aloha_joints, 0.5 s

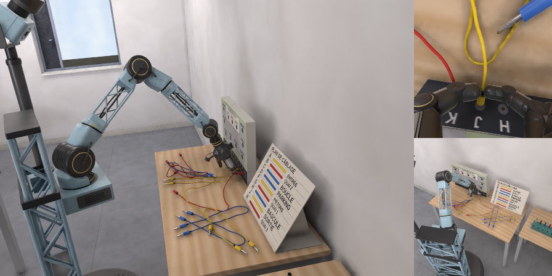R joints -20 47 -30 102 38 19 -108, 820 -75 37, 33 -17 -93, 26 96 -8, 3, tips 0 -15 158, 30 119 162, 0 11 159, -30 118 163. Torso joints 471. Base. Camera -82 -1439 888, 45 81 -37, 86 -51 -7
[-0.344, 0.821, -0.526, 1.786, 0.665, 0.323, -1.892, 0.02, 0.000, -0.015, 0.158, 0.030, 0.119, 0.162, 0.000, 0.011, 0.159, -0.030, 0.118, 0.163, 0.471, 0.000, 0.000, 0.000]

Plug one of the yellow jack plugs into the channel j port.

[-0.361, 0.851, -0.557, 1.749, 0.647, 0.347, -1.865, 0.00, 0.000, -0.009, 0.154, 0.030, 0.108, 0.169, 0.000, 0.002, 0.155, -0.030, 0.116, 0.165, 0.471, 0.000, 0.000, 0.000]
